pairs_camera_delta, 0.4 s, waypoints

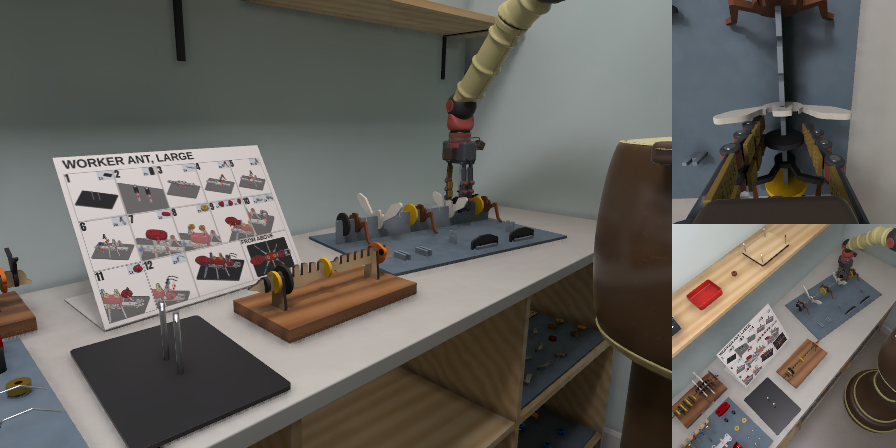R 359 -65 1442, 1 98 22, -53 -18 83, 48. Base. Camera 338, 0 -97 -23

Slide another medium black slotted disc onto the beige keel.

position x=-2 y=-71 z=-23 rotation rx=+0.0 ry=+0.0 rz=+0.1 grip=-4 | base forward=+0 left=+0 turn_left=+0.0
